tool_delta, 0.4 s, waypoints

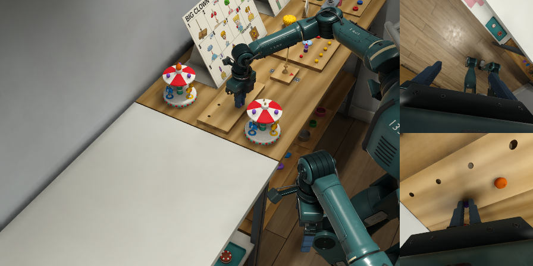R 131 1229 1380, 0 100 0, 67 0 75, 12. L 233 1018 708, 0 100 0, 4 0 100, 110. Base. Camera 1261, -1 71 71, 100 1 0

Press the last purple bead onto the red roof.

R467497430500500540488 B500500500
